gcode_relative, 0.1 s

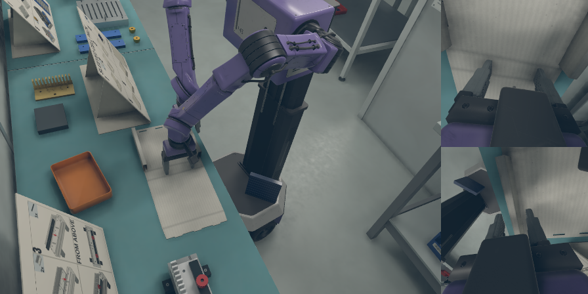R 385 56 901, -11 3 -99, 97 -20 -11, 41. L 485 155 865, 0 0 -100, -98 20 0, 79. Base. Camera 848 800 1820, -42 -51 -75, -83 54 10

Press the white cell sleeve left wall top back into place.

T1 G91 G1 X2.8 Y-1.3 Z-2.2 A0.1 B-0.3 C0.0 S41.0
T2 G91 G1 X0.0 Y0.0 Z0.0 A0.0 B0.0 C0.0 S79.0
